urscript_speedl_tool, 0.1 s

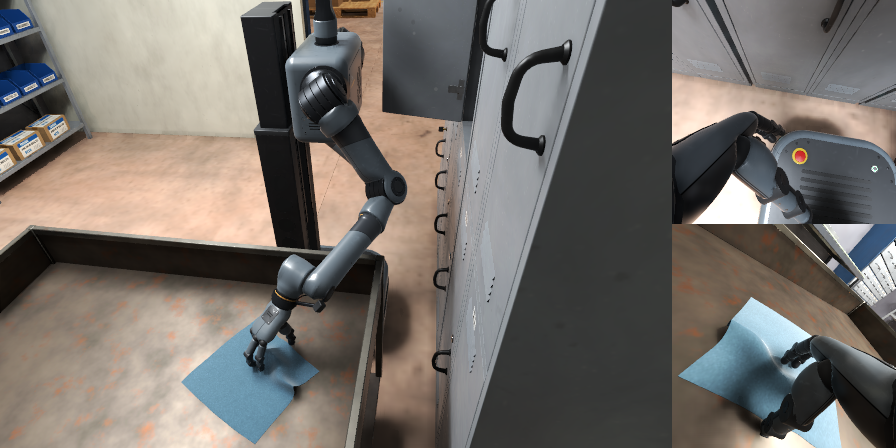R -204 890 629, -1 100 0, -76 -1 -65, 86, tips 17 -2 124, 28 96 125, 6 103 124, -13 40 67. L 91 1059 1384, -44 69 -58, -71 -66 -25, 96, tips 17 13 122, 29 -106 123, 6 -107 125, -18 -107 121. Camera 1501, -4 62 79, 100 6 0

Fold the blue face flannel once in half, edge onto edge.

speedl(in_tool([0.000, 0.000, 0.000, 0.00, 0.00, 0.00]), a=5) # right
rq_move(109) # right
set_thumb([0.010, 0.074, -0.009]) # right
set_index([-0.001, -0.031, -0.008]) # right
set_middle([0.000, -0.038, -0.007]) # right
set_ring([0.000, 0.000, 0.000]) # right
speedl(in_tool([0.000, 0.000, 0.000, 0.00, 0.00, 0.00]), a=5) # left
rq_move(0) # left
set_thumb([0.000, 0.000, 0.000]) # left
set_index([0.000, 0.000, 0.000]) # left
set_middle([0.000, 0.000, 0.000]) # left
set_ring([0.000, 0.000, 0.000]) # left
